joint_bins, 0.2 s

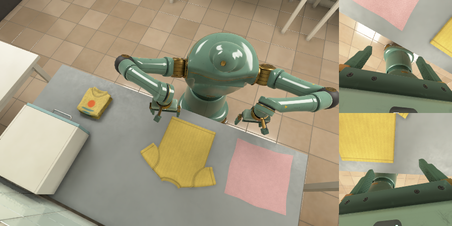R joints 170 56 -110 111 -100 131 -172, 465 -271 189, 0 0 -100, 0 -100 0, 110. L joints 151 41 -94 119 162 -115 117, 455 148 131, 0 0 -100, 0 -100 0, 110. Torso joints 80. Base. Camera 826 -195 1060, -39 -6 -92, -11 99 -2

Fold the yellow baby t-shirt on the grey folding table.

128 128 128 128 128 128 129 255 128 129 128 129 128 128 128 255 128 140 127 118
